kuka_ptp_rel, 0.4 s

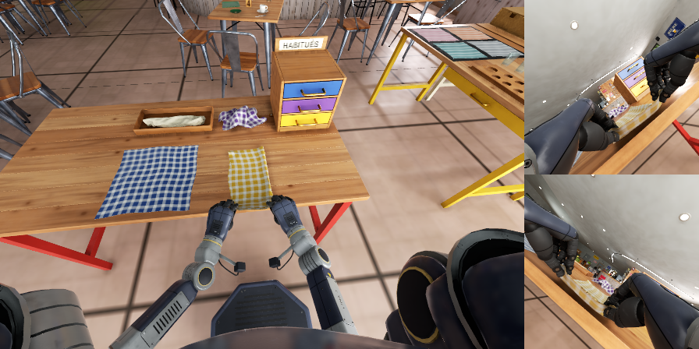R joints 19 -30 -18 95 -57 28 42, 417 -68 33, 72 27 -64, 60 23 76, 0, tips 15 41 125, 22 51 126, 2 48 125, -13 47 122, -28 49 109. L joints -53 -28 13 95 53 26 -42, 415 62 32, 72 -26 -65, -61 22 -76, 0, tips 15 -43 125, 20 -56 127, 4 -52 126, -13 -47 122, -28 -49 110. Torso joints 591. Base. Head -6 54. Camera 103 -6 662, 58 -6 -81, -10 -100 0

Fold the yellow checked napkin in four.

R: PTP_REL {A1 -14.17, A2 3.65, A3 5.40, A4 8.26, A5 -12.98, A6 -13.31, A7 19.88}
L: PTP_REL {A1 11.74, A2 2.28, A3 -2.21, A4 8.18, A5 9.59, A6 -14.10, A7 -14.00}
L: GRIP(0.6)
